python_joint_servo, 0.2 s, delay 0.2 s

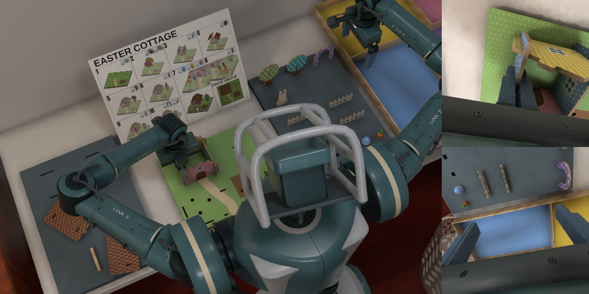R joints 109 70 -96 91 -83 101 -68, 450 -420 246, 0 0 -100, 100 0 0, 110. L joints 91 37 -107 108 -94 74 71, 419 133 62, -1 0 -100, 0 -100 0, 3. Torso joints 379. Base. Camera -360 291 1614, 45 -16 -88, -41 -91 -4
right.servo_j([1.899, 1.214, -1.678, 1.593, -1.448, 1.770, -1.187])
right.gripper.move(0.110)
left.servo_j([1.587, 0.646, -1.866, 1.881, -1.640, 1.296, 1.239])
left.gripper.move(0.003)
torso.move(0.379)
base.move(0.000, 0.000, 0.000)

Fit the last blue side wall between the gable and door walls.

right.servo_j([1.898, 1.214, -1.678, 1.592, -1.449, 1.769, -1.188])
left.servo_j([1.583, 0.631, -1.865, 1.875, -1.644, 1.296, 1.249])
left.gripper.move(0.000)
